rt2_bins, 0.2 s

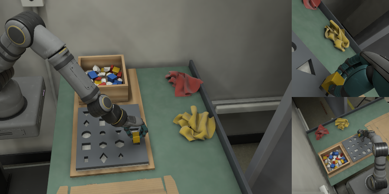R 533 -168 74, 9 -1 -100, 99 4 9, 20, tips 13 23 104, 18 56 105, 3 56 105. Base. Camera 421 -851 897, 15 72 -67, 99 -16 5

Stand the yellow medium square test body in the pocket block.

0 128 126 125 129 133 128 239 128 128 128 128 128 128 128 128 128 128 128 128
